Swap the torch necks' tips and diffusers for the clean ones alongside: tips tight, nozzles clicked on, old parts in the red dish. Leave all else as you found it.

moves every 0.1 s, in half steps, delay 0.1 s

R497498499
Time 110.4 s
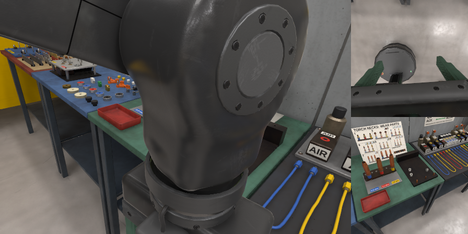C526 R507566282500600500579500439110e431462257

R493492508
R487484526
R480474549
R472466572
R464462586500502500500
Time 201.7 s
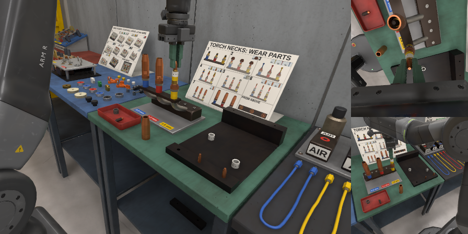C526 R507546431500600500597500524011e456472355

R500498496500620500500
R500498496500622500500
R500500496498622501500
R500500496498622501500
R499498494500620500500
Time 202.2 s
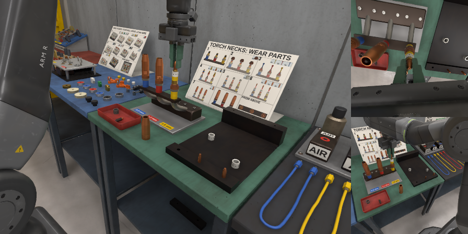C526 R507546432500600500572500430011e456472355

R499498494500620500500
R497498495498622501500
R497498495498622501500
R498498497500620500500
R498498497500620500500
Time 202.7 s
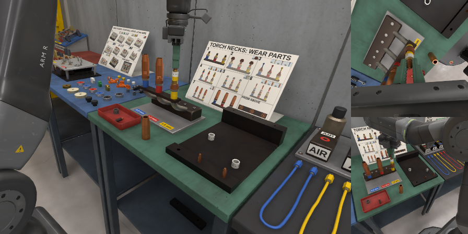C526 R507546431500600500469500405011e456472355

R500498496500620500500
R498498497500622500500
R498498497500622500500
R498498497500620500500
R499498498500612500500
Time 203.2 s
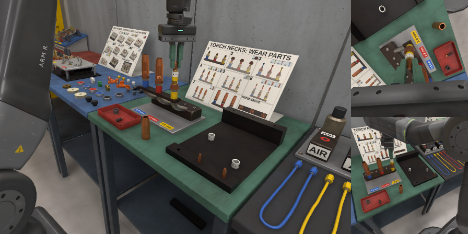C526 R507546431500600500400500497011e456472355

R501498497500572500500
hold
R501498497500504500500
hold
R501498497500500500515
R501498497500500500508
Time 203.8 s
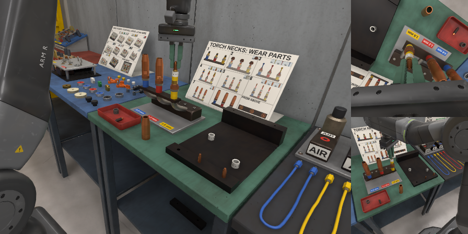C526 R507546431500600500402500519011e456472355

hold
hold
hold
hold
R499500498502492499500
R499500498502450499500
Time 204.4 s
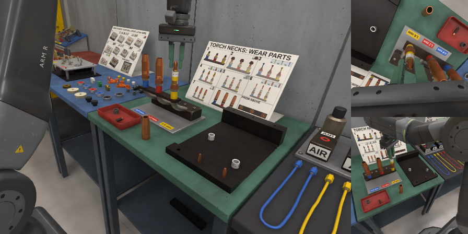C526 R508546431500600500401500517019e456472355

R498498497500404500500
R498498497500384500500
R499498498500380500500
R499498498500378500500
R499498498500378500500
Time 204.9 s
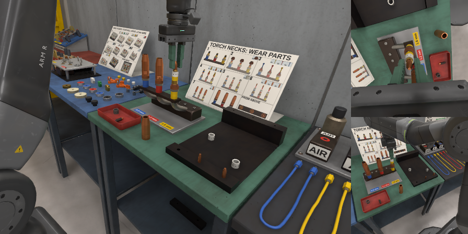C526 R507546431500600500442500418019e456472355

R499498498500380500500
R499498498500380500500
R499500498500380500500
R499500498500378500500
R501498497500378500500
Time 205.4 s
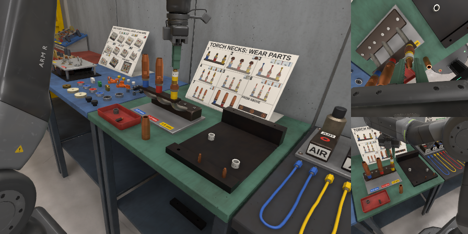C526 R507546431500600500538500408019e456472355

R501498497500380500500
R501498497500380500500
R499498498500378500500
R498498497500378500500
R498498497500380500500
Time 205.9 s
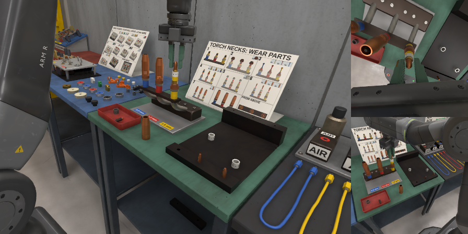C526 R507546431499600500600501506019e456472355

R499498498500380500500
R499500498502380499500
R499500498502378499500
R501498497500378500500
R499498498500380500500
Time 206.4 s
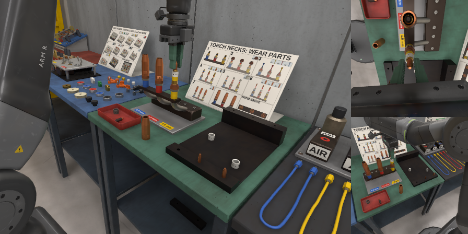C526 R507546431500600500548500588019e456472355

R499498498500380500500
R499496498502378499500
R499498498502378499500
R499498498500380500500
R499500498500388500481
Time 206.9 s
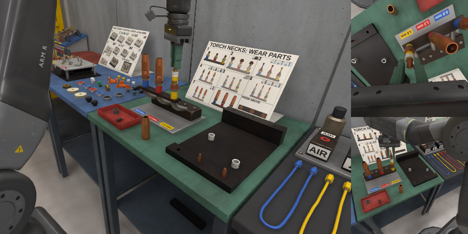C526 R507546431500600500442500581019e456472355

R501500497500428500500
R501498497
hold
R501498497500508500500
R501498497500550500500
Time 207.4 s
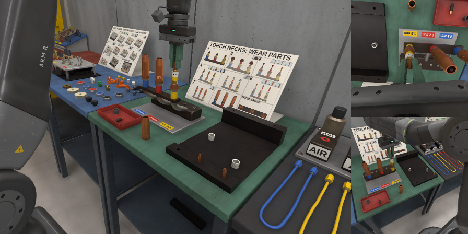C526 R507546431500600500421500561011e456472355

R500498496500596500500
R500498496500616500500
R501498497500620500500
R500498496500622500500
R500498496500622500500
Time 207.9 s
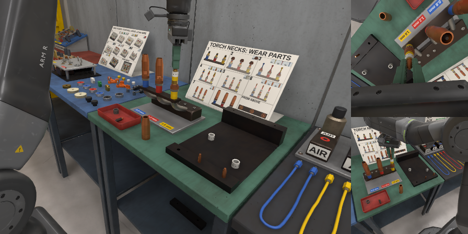C526 R507546431500600500509500600011e456472355

R501498497500620500500
R501498497500620500500
R501498497500620500500
R500496496500622500500
R500496496500622500500
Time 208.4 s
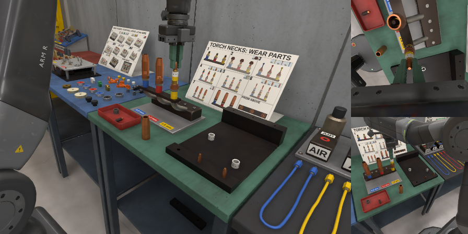C526 R507546431500600500597500524011e456472355

R500498496500620500500
R500498496500620500500
R500498496498622501500
R500498496498622501500
R499498494500620500500
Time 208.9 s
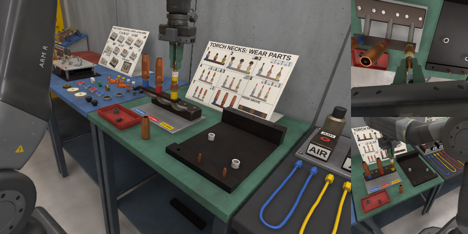C526 R507546431500600500572500430011e456472355

R499498494500620500500
R500498496498622501500
R500498496498622501500
R498498497500620500500
R498498497500620500500
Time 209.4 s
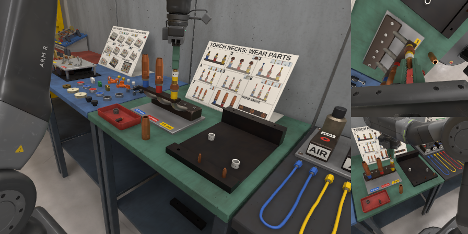C526 R507546431500600500459500409011e456472355

R498498497500618500500
R500496496500606500500
R500496496500592500500
R500496496500584500500
R499498498500580500500
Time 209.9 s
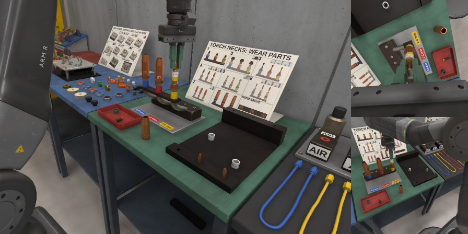C526 R507546431500600500405500468011e456472355

R499498498500580500500
R499498498500576500514
R499498498500548500513
R499498498500518500500
hold
